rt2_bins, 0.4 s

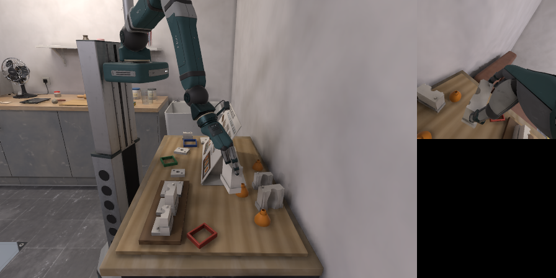R 557 -345 215, 31 16 -94, 47 -88 1, 54, tips 15 0 125, 15 93 126, 6 45 63. Base. Camera 626 -952 528, -21 91 -36, 97 24 2

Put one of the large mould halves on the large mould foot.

0 57 147 127 128 129 113 152 128 128 128 128 128 128 128 128 128 128 128 128
